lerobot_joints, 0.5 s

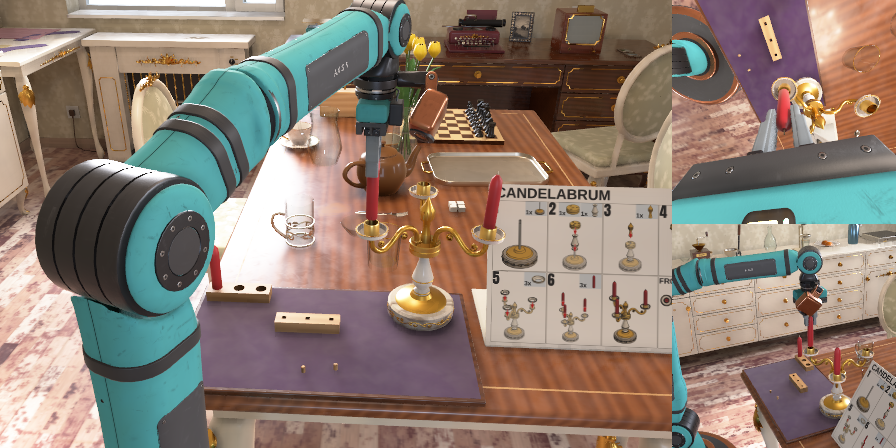R joints 47 -4 89 0 95 73, 432 -398 343, 0 0 -100, 87 -50 0, 19. Camera -440 -2 730, 83 -31 -46, -35 -94 0
{"j1.pos": 47.1, "j2.pos": -4.4, "j3.pos": 89.5, "j4.pos": 0.2, "j5.pos": 94.9, "j6.pos": 72.8, "grip.pos": 17}

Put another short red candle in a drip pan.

{"j1.pos": 47.0, "j2.pos": -4.5, "j3.pos": 90.3, "j4.pos": 0.1, "j5.pos": 94.1, "j6.pos": 72.8, "grip.pos": 0}
